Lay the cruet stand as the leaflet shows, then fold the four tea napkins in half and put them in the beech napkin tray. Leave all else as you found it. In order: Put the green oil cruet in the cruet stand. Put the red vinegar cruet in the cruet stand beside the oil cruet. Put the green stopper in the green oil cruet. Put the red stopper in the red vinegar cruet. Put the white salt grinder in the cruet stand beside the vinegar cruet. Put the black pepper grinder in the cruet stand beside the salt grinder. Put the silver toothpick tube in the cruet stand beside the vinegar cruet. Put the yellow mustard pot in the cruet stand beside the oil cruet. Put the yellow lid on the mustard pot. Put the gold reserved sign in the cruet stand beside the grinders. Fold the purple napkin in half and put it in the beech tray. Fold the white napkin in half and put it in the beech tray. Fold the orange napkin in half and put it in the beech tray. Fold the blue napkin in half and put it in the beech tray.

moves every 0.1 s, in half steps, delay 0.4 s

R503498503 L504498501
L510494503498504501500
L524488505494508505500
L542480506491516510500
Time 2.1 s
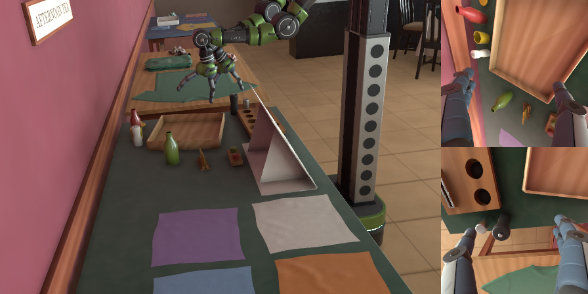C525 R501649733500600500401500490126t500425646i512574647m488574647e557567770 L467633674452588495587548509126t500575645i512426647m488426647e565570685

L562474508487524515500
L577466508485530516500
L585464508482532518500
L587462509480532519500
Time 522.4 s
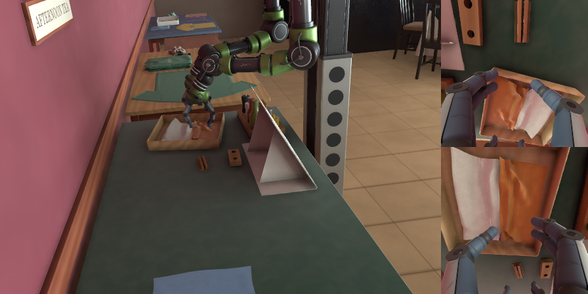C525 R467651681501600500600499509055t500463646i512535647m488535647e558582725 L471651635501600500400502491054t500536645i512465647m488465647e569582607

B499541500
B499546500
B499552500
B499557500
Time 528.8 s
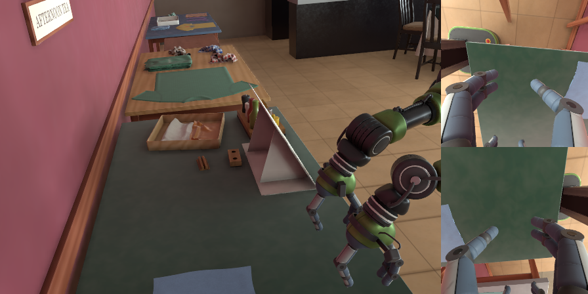C525 R558651456501600500600499509055t500463646i512535647m488535647e649582500 L562651409501600500400501491054t500536645i512465647m488465647e659582382

hold
hold
hold
R488492499 L488492499
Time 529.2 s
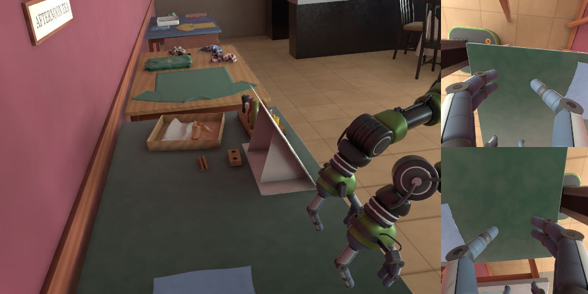C525 R558651455501600500600499509055t500463646i512535647m488535647e649582500 L562651409501600500400501491054t500536645i512465647m488465647e659582382

R469484499 L469484499
R442474498 L442474498
R421466498 L422466496500498500500
R409460496500502500500 L410460494
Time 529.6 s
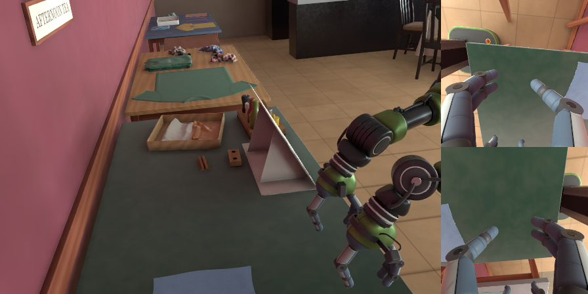C525 R558651456501600500600499509055t500463646i512535647m488535647e649582500 L562651409501600500400502491054t500536645i512465647m488465647e659582382

R403458496 L404458493
R403456496 L404456493
R403456496 L404454494500498500500
R405454497 L406454495
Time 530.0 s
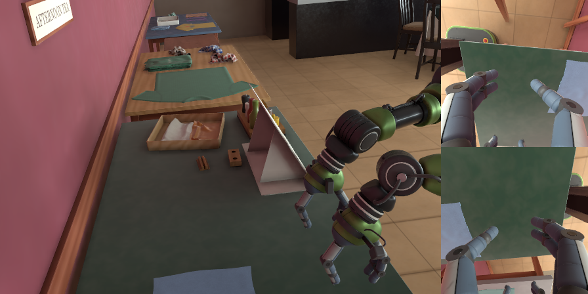C525 R549647455501600500600499509055t500463646i512535647m488535647e644583497 L553647409501600500400501491054t500536645i512465647m488465647e653583384

R405456497500502500500 L404454494499498502500
R403456496 L404456494499498502500
R403456496 L404456494
R403454496501502502500 L404456494
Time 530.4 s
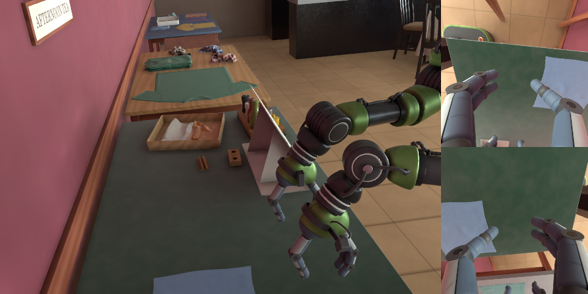C525 R533641454502600500600498508055t500463646i512535647m488535647e631582491 L537641408502600501401502490054t500536645i512465647m488465647e640582388

R403454496 L404454494500498500500
R403454496 L404454494
R403456496500502500500 L404454494
R405456497 L404456494499498502500
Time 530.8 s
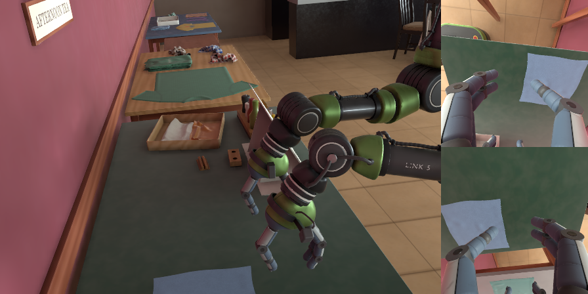C525 R517634454502600500600498507055t500463646i512535647m488535647e617580486 L522634407501600501401502489054t500536645i512465647m488465647e625579390

R405456497 L404454494499498502500
R405454497499502502500 L404454494
R407456498 L408454494499498502500
R420460497 L420462495
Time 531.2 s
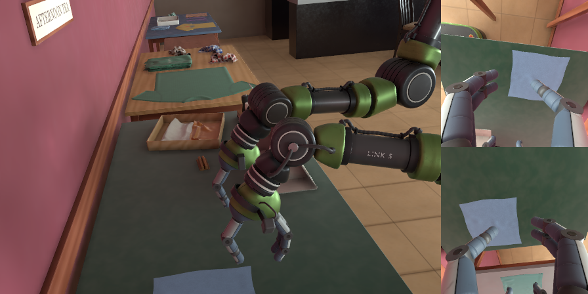C525 R501627453502600500600498506055t500463646i512535647m488535647e603574482 L506627406502600501401502488054t500536645i512465647m488465647e610573392

R436468498 L438468496
R461478499 L463480497
hold
L498494499
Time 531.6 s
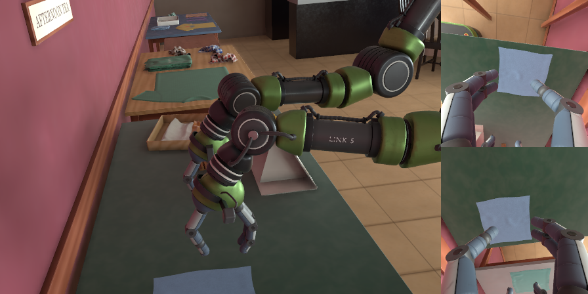C525 R484620452502600500600498505055t500463646i512535647m488535647e585563478 L489620405502600500401502487054t500536645i512465647m488465647e591562394

hold
hold
hold
R502502501 L502502501
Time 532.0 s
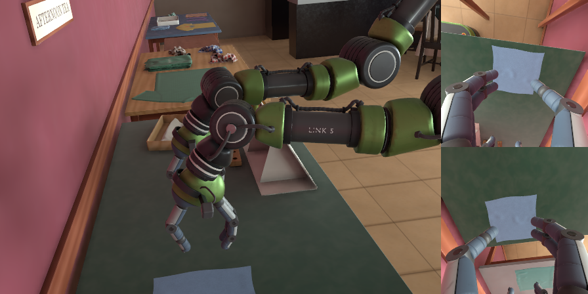C525 R479618452501600500600499505055t500463646i512535647m488535647e580559477 L484618404501600500401501486054t500536645i512465647m488465647e587558394

R502508501e494504498 L502508501e492504500
R504520499e494516498 L502520499e494516500
R504534499e494532498 L504534499e494532500
R504548499e494542498 L504548499e494540500
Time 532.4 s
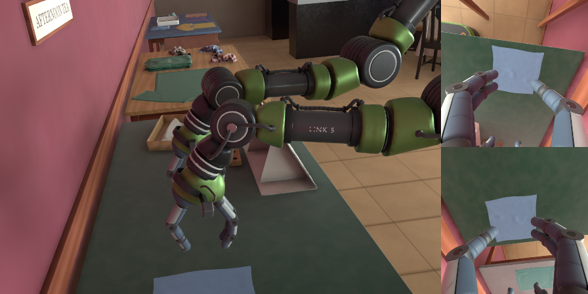C525 R479618452501600500600499505055t500463646i512535647m488535647e580559477 L484618404501600500401501486054t500536645i512465647m488465647e587558394

R502560501e492546498 L502560501e492544500
R502564501e492548498 L502562501e492546500
R502560501e492548498 L502558501e492548500
R502556501e494548498 L504556499e494548500
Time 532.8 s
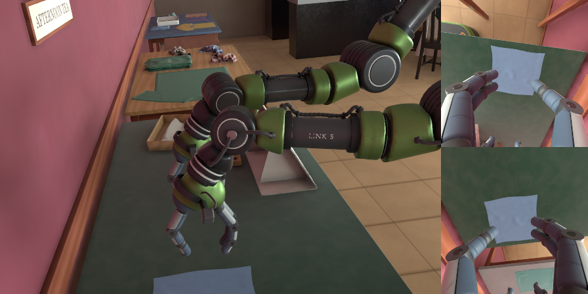C525 R479621452501600500600499505055t500463646i512535647m488535647e580562477 L484621404501600500401501486054t500536645i512465647m488465647e587560394

R504550501e494548498 L504552499e494548500
R504548501e494548498 L504548499e494548500
R504550501e494548498 L502550501e492548500
R502550501e492548498 L502550501e492548500
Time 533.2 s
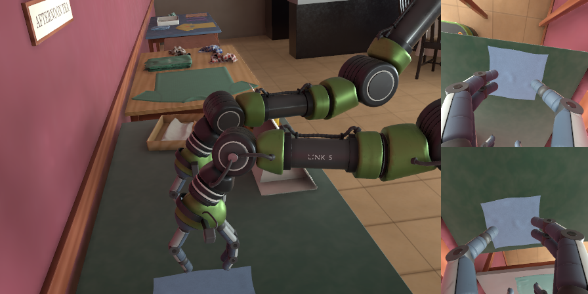C525 R479633452501600500600499505055t500463646i512535647m488535647e580572477 L483633404501600500401501486054t500536645i512465647m488465647e586570394

R502552501e492548498 L502554501e492548500
R502550499e494548498 L502552501e494548500
R502550499e494548498 L504550499e494548500
R504550499e494548498 L504550499e494548500
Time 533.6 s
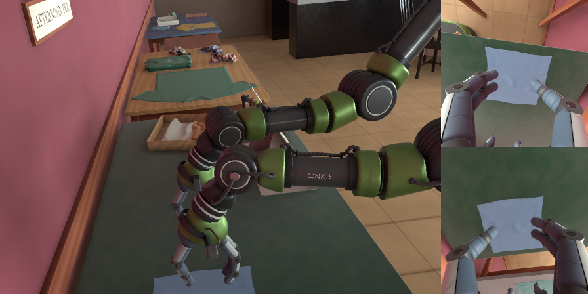C525 R479640452501600500600499505055t500463646i512535647m488535647e580578477 L484640404501600500401501486054t500536645i512465647m488465647e587577394

R504548501e494548498 L504548499e494548500
R504548501e494548498 L502548501e494548500
R502550501e494548498 L502550501e494548500
R502552501e494548498 L502550501e494548500
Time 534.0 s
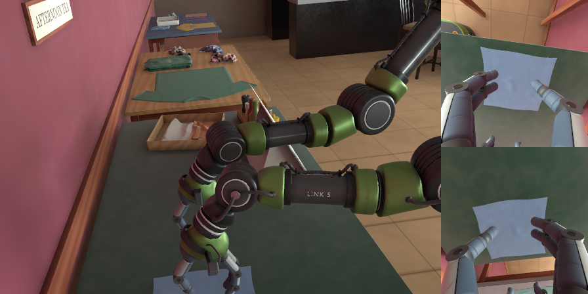C525 R479648452501600500600499505055t500463646i512535647m488535647e580587477 L483648404501600500401501486054t500536645i512465647m488465647e586585394

R502552501e494548498 L502552501e494548500
R502550501e494548498 L502550499e494548500
R502548501e494548498 L502548499e494548500
R502540501e494550498 L504538499e494550500
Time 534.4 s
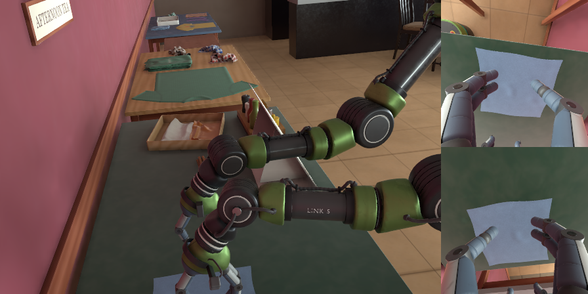C525 R479657452501600500600499505055t500463646i512535647m488535647e580595477 L484657404501600500401501486054t500536645i512465647m488465647e586593394

R502528499e494538498 L504528501e496538501
hold
hold
R504500501
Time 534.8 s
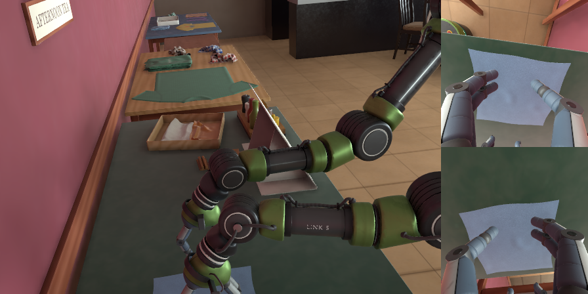C525 R479666452501600500600499505055t500463646i512535647m488535647e580606477 L484666404501600500401501486054t500536645i512465647m488465647e586604394

hold
hold
hold
R501506498 L499506498
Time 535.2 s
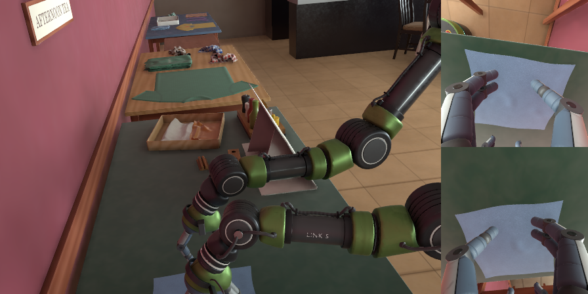C525 R479667452501600500600499505055t500463646i512535647m488535647e580609477 L484667404501600500401501486054t500536645i512465647m488465647e587607394

R499514498 L499514498500498500500
R499526498 L499526496
R501534498 L501534498
R502538501 L502540499
R502538501500500500500 L502540499
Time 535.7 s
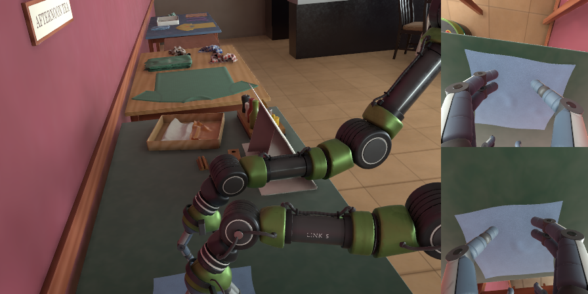C525 R479668452501600500600499505055t500463646i512535647m488535647e580609477 L484668404501600500401501486054t500536645i512465647m488465647e586607394

R502536501 L502536499
R502530501 L502530499
R502524499 L502522501
R504516499 L502516501
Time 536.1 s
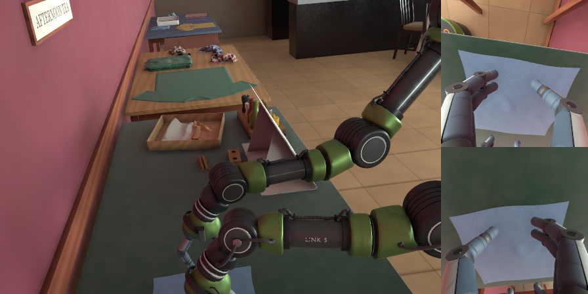C525 R479674452501600500600499505055t500463646i512535647m488535647e579608477 L483674404501600500401501486054t500536645i512465647m488465647e585606394

R504512499 L504510501
R504508501 L504508501
R504506501 L504506501
R502504501
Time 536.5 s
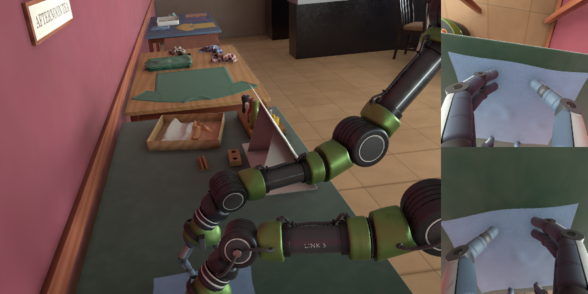C525 R479679452502600500600498505055t500463646i512535647m488535647e578607477 L483679404501600500401501486054t500536645i512465647m488465647e584605394

L502502499
hold
hold
hold
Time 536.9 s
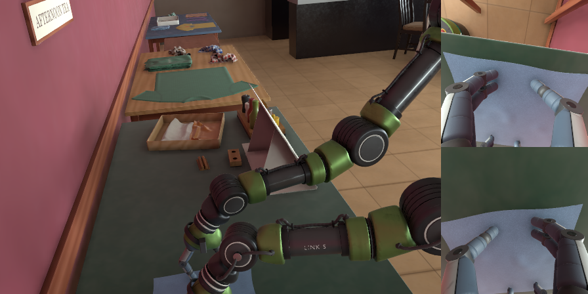C525 R479680452501600500600499505055t500464646i512535647m488535647e578607477 L483680404501600500401501486054t500536645i512465647m488465647e584605395

Rt500504500i500496500m500496500 Lt500496500i500504500m500504500
Rt500505500i500495500m500495500 Lt500495500i500505500m500505500
Rm500495500 Lm500505500
Rt500505500i500495500m500495500 Lt500495500i500505500m500505500
Rt500505500i500495500m500495500 Lt500495500i500506500m500505500
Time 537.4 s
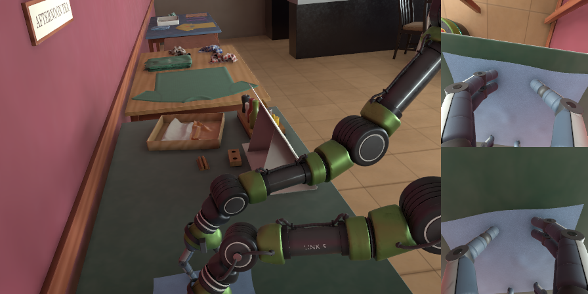C525 R479680452501600500600499505054t500464645i512536647m488535647e577607476 L483680404501600500401501486054t500536645i512465647m488465647e584604395

Rt500505500i500495500m500495500 Lt500495500m500505500
Rt500505500i500495500m500495500 Lt500495500i500506500m500505500
Rt500505500i500495500m500495500 Lt500495500m500505500
Rt500505500i500494500m500495500 Lt500495500i500506500m500505500
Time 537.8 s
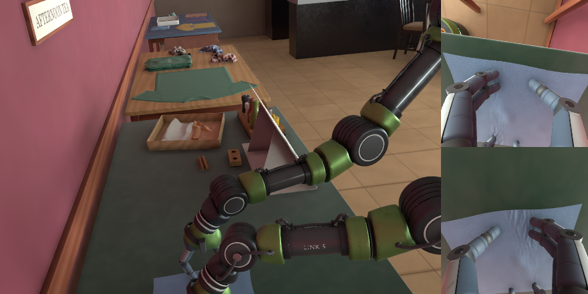C525 R478680452501600500600499505048t500466646i512533647m488530647e577606476 L483680404501600500401501486048t500533645i512466647m488470647e583604395

Rt500506500i500494500m500495500 Lt500495500m500505500
Rt500506500i500494500m500495500 Lt500495500i500501499m500505500
Rt500506500i500494500m500495500 Lt500495500m500505500
Rt500502499i500494499m500495500 Lt500495500m500505500
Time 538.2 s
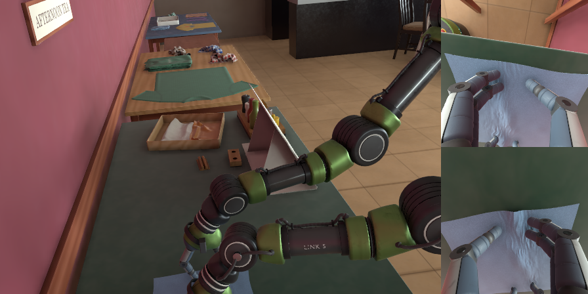C525 R478680452501600500600499505040t500470646i512529647m488524647e577606476 L483680404501600500401501486038t500527645i512468647m488476647e583604395

Ri500494499m500495500 Lt500495500m500505500
Ri500494499m500495500 Lt500495500m500505500
Rm500495500 Lt500494500m500506500
Rt500500501i500495500m500495500 Lt500495500m500506500
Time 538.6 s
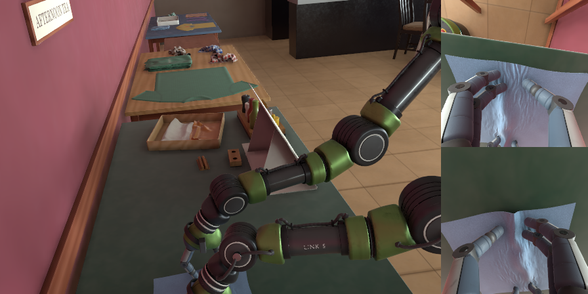C525 R478680452501600500600499505030t500473646i512523647m488518647e577606476 L483680404501600500401501486028t500521646i512469646m488482647e583604395

Ri500495500m500494500 Lt500495500m500506500
Ri500496500 L502504501t500494500m500501499
Ri500495500m500494500 Lt500494500
Ri500495500m500494500 L502504501500500500500t500494500
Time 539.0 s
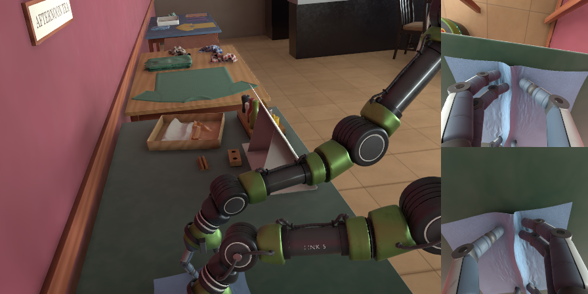C525 R479680452501600500600499505026t500473645i512518646m488513647e577606476 L483680404501600500401501486021t500515646i512469646m488485647e584604395

Rt500499499i500495500m500494499 Lt500494500
Ri500495500m500494499 L506504500t500498499i500501500m500501500
Ri500495500 Lt500495497i500504500m500505499
Ri500495500m500499499 Lt500492496i500507499m500507498
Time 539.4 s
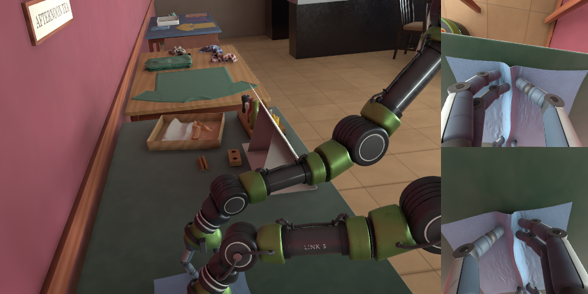C525 R478680452501600500600499505019t500474646i512513647m488507647e577606476 L483680404501600500401501486015t500510646i512469646m488486647e583604395

Ri500495500 Lt500492496i500507499m500507498
Ri500494500
Rt500502500i500497499m500497500 Lt500496498
Rt500505499i500495497m500495498
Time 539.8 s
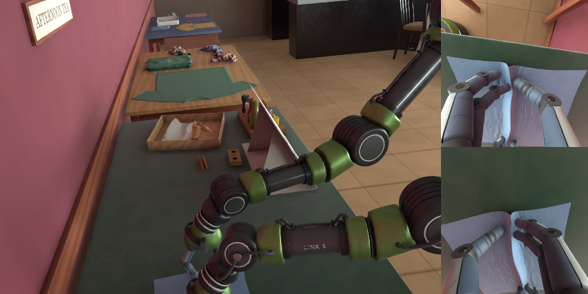C525 R479680452501600500600499505017t500472645i512508647m488504647e577607477 L483680404501600500401501486011t500507645i512470646m488487646e583604395

Rt500502501i500497499m500498501 Lm500505498
Rt500504501i500499500m500499501
Rt500503501
Rt500504500
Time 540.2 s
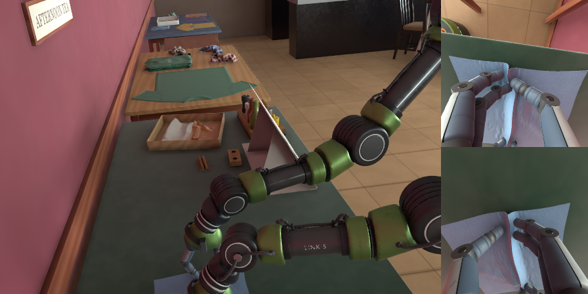C525 R479680452501600500600499505015t500473645i512507648m488503646e577606476 L483680404501600500401501486003t500502643i512475646m488490646e583604395

Rt500505500i500501500
Rt500505500
Rt500506500
Rt500503499i500497499m500497499
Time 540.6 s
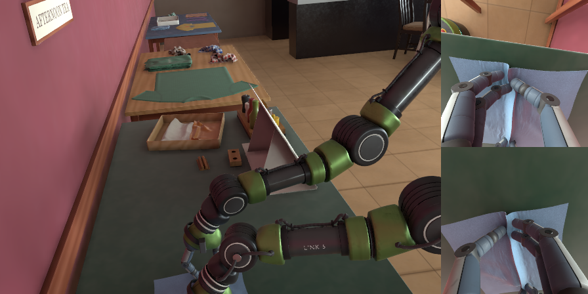C525 R478680452501600500600499505007t500478646i512505647m488501647e577606476 L483680404502600500401502486003t500502643i512475646m488490646e583604395

Rt500506497i500494498m500495497
Rt500509496i500492497m500493496
Rm500494497
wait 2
Rt500507497i500496498m500494497 Lt500494498i500505499m500507498
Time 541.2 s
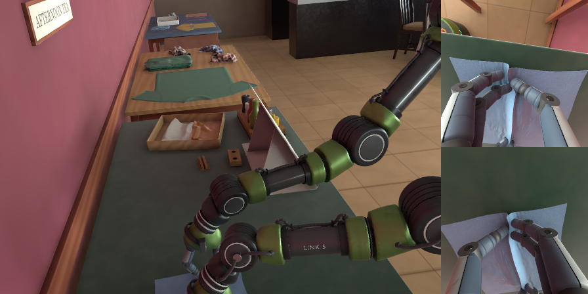C525 R479680452501600500600499505000t500483644i512501645m488498645e577606476 L483680404502600500401502486003t500502643i512475646m488490646e583604395

Rt500513495i500492496m500490495 Lt500489494i500510498m500511496
Rt500516494i500490495m500488494 Lt500486492i500511497m500513494
Lt500486492m500515494
Li500506498
Li500505499
hold
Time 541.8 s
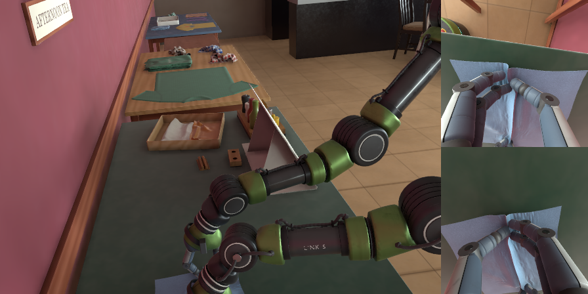C525 R479680452501600500600499505000t500484644i512498644m488498645e577606476 L483680404501600500401501486000t500501643i512481645m488490646e583604395

hold
R503498503 L502498499
R503496503 L502496499
R504492501 L504492499
R504488501 L504488501
R504482499 L504482501
R506478500m500488493 L504478501
R507474498 L502474501
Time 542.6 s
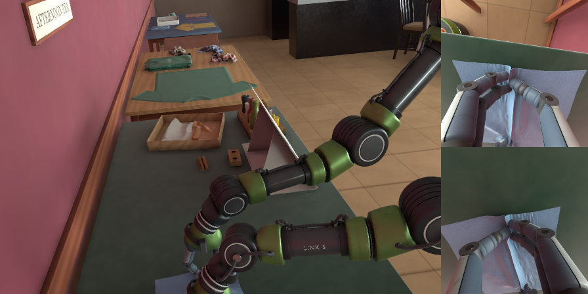C525 R479680452501600500600499505000t500485644i512498644m488498645e578607477 L483680404501600500401501486000t500501643i512483644m488490646e584605394

R507472498 L502472501
R507472498t500514494i500490495 L501472502
R506474500 L501472502
R504478499 L502478501t500487493
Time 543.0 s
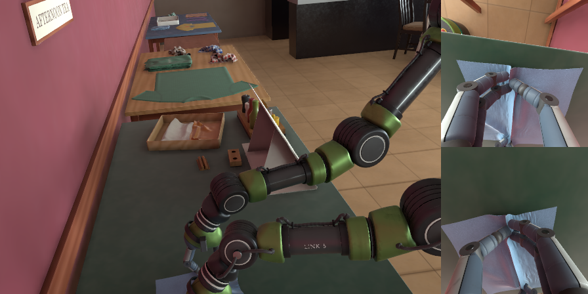C525 R479678452501600500600499505000t500485644i512498644m488498645e578608477 L483678404501600500401501486000t500500643i512483644m488490646e584605394

R502482501 L502482501
hold
Lt500487493m500516494
hold
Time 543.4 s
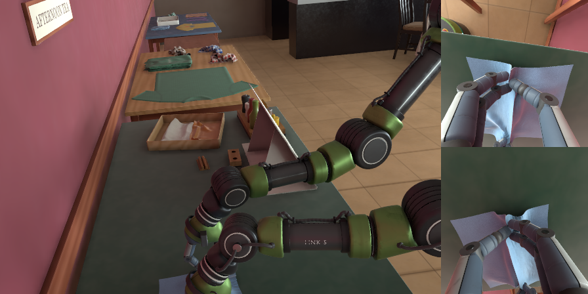C525 R480674451501600500600499505000t500486644i512498644m488497645e580609477 L483674405501600500401501486000t500500642i512483644m488490646e585606395

Lt500486492i500505498
hold
Lm500517493
hold
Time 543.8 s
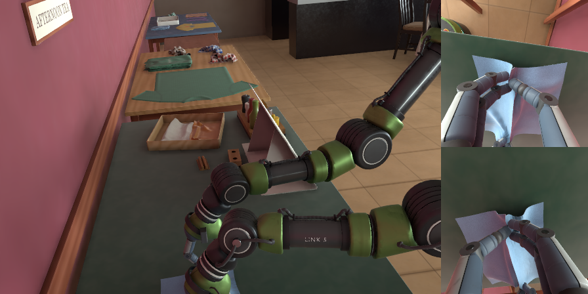C525 R480672451501600500600499505000t500486644i512498644m488497645e580609477 L483672405501600500401501486000t500500643i512483644m488489646e585606395

hold
L504496499
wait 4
R504492501 L504494501
R504482501e494480498 L502484501e494480500
R504468501e494466498 L502468501e494464500
R502454501e492448498 L502454499e494448500
R502442499e494440498 L504440499e494442500
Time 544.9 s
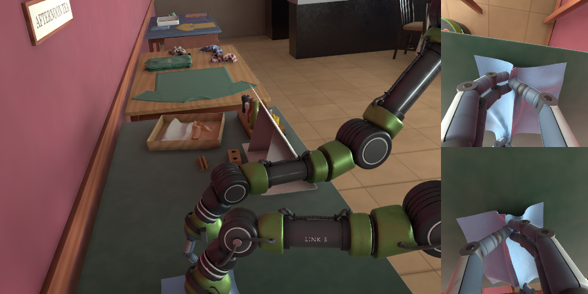C525 R480672451501600500600499505000t500486644i512498644m488497645e580609477 L483672405501600500401501486000t500500643i512483644m488489646e586606395

R502430499e494438498 L504430499e496438499
R502428499e494436498 L502428499e496436501
R502434501e494436498 L502434501e494436500
R504440501e494438498 L502440501e494436500
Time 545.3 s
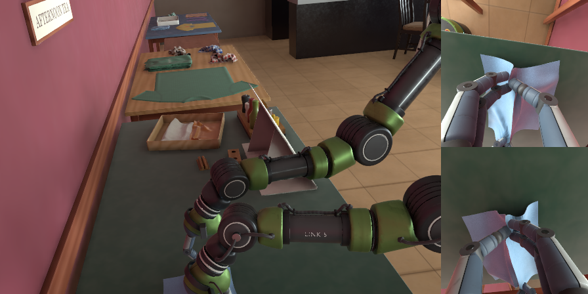C525 R480669451501600500600499505000t500486644i512498644m488497645e580606477 L483668405501600500401501486000t500500643i512483644m488489646e585603395

R502440501e494438498 L502440501e494438500
R504442501e494438498 L502442499e494438500
R502442501e494438498 L504442499e494438500
R504440501e494438498 L504442499e494438500
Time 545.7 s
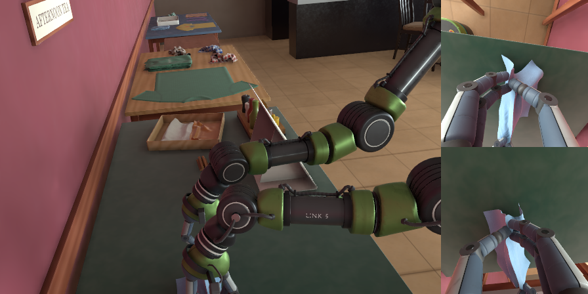C525 R480658451501600500600499505000t500486644i512498644m488497645e580596477 L483658405501600500401501486000t500500643i512483644m488489646e586594394

R502440501e494438498 L504440499e494438500
R502440501e494438498 L502440501e494438500
R502444501e492438498 L502444501e494438500
R502442501e494438498 L502442501e494438500
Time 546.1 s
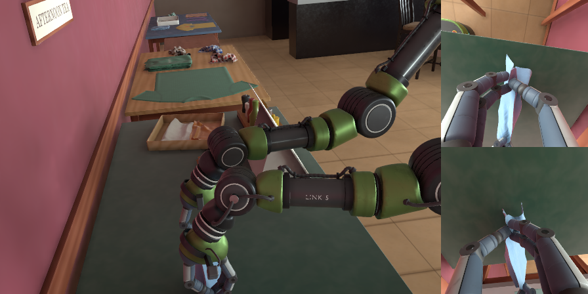C525 R480648451501600500600499505000t500486644i512498644m488497645e580585477 L483648405501600500401501486000t500500643i512483644m488489646e586583394

R504444501e494438498 L502444499e494438500
R504440501e494438498 L504440499e494436500
R504442501e494436498 L504442499e494436500
R502440501e492436498 L504440499e494436500
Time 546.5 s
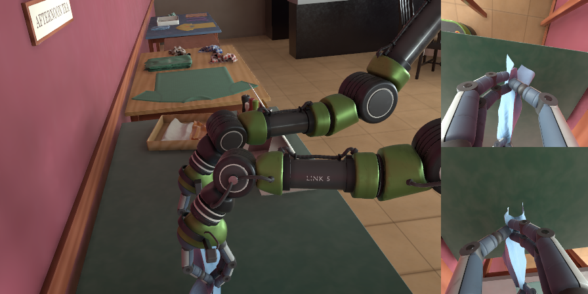C525 R480640451501600500600499505000t500486644i512498644m488497645e580578477 L483640405501600500401501486000t500500643i512483644m488489646e586576394

R502444501e492436498 L502444501e492436500
R502454501e492436498 L502454501e491436502
R504466501e492450498 L502466501e491448502
hold
